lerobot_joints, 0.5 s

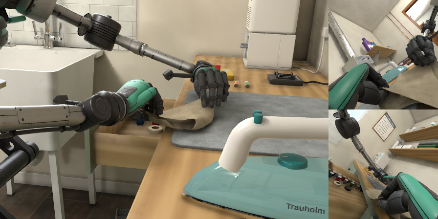R joints 62 45 -86 108 -152 -7 -149, 453 74 205, 27 68 -68, 25 64 73, 0, tips 13 35 125, 17 50 125, 4 50 126, -13 48 122, -27 48 110. L joints 63 39 -67 51 -14 70 72, 592 137 216, 15 -80 -59, -10 58 -81, 0, tips 14 -39 125, 21 -51 126, 4 -50 126, -13 -51 122, -28 -52 110. Torso joints 245. Camera 607 -720 471, -13 94 -31, 99 15 3
{"right_j1.pos": 61.5, "right_j2.pos": 45.1, "right_j3.pos": -85.7, "right_j4.pos": 107.6, "right_j5.pos": -152.4, "right_j6.pos": -7.2, "right_j7.pos": -149.0, "right_grip.pos": 0, "right_thumb_x.pos": 13.2, "right_thumb_y.pos": 35.4, "right_thumb_z.pos": 125.4, "right_index_x.pos": 16.9, "right_index_y.pos": 50.3, "right_index_z.pos": 125.3, "right_middle_x.pos": 3.8, "right_middle_y.pos": 50.4, "right_middle_z.pos": 126.4, "right_ring_x.pos": -12.5, "right_ring_y.pos": 47.8, "right_ring_z.pos": 121.9, "right_little_x.pos": -27.3, "right_little_y.pos": 48.5, "right_little_z.pos": 109.6, "left_j1.pos": 62.9, "left_j2.pos": 38.8, "left_j3.pos": -67.1, "left_j4.pos": 51.5, "left_j5.pos": -13.7, "left_j6.pos": 70.4, "left_j7.pos": 72.0, "left_grip.pos": 0, "left_thumb_x.pos": 14.4, "left_thumb_y.pos": -38.9, "left_thumb_z.pos": 124.5, "left_index_x.pos": 21.0, "left_index_y.pos": -51.1, "left_index_z.pos": 125.7, "left_middle_x.pos": 3.8, "left_middle_y.pos": -50.4, "left_middle_z.pos": 125.7, "left_ring_x.pos": -13.2, "left_ring_y.pos": -51.1, "left_ring_z.pos": 122.3, "left_little_x.pos": -28.4, "left_little_y.pos": -52.3, "left_little_z.pos": 109.8, "t1.pos": 244.8}

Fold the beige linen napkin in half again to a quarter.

{"right_j1.pos": 61.5, "right_j2.pos": 45.1, "right_j3.pos": -85.7, "right_j4.pos": 107.6, "right_j5.pos": -152.4, "right_j6.pos": -7.2, "right_j7.pos": -148.9, "right_grip.pos": 0, "right_thumb_x.pos": 17.1, "right_thumb_y.pos": 60.8, "right_thumb_z.pos": 115.7, "right_index_x.pos": 19.2, "right_index_y.pos": 36.6, "right_index_z.pos": 119.7, "right_middle_x.pos": 4.4, "right_middle_y.pos": 42.8, "right_middle_z.pos": 122.5, "right_ring_x.pos": -12.3, "right_ring_y.pos": 46.7, "right_ring_z.pos": 121.5, "right_little_x.pos": -27.2, "right_little_y.pos": 48.5, "right_little_z.pos": 109.6, "left_j1.pos": 63.2, "left_j2.pos": 39.2, "left_j3.pos": -67.1, "left_j4.pos": 52.8, "left_j5.pos": -13.8, "left_j6.pos": 69.5, "left_j7.pos": 72.7, "left_grip.pos": 39, "left_thumb_x.pos": 15.0, "left_thumb_y.pos": -20.7, "left_thumb_z.pos": 124.1, "left_index_x.pos": 21.3, "left_index_y.pos": -74.0, "left_index_z.pos": 125.9, "left_middle_x.pos": 4.4, "left_middle_y.pos": -72.7, "left_middle_z.pos": 125.1, "left_ring_x.pos": -12.2, "left_ring_y.pos": -73.2, "left_ring_z.pos": 121.5, "left_little_x.pos": -27.4, "left_little_y.pos": -75.3, "left_little_z.pos": 109.8, "t1.pos": 244.8}
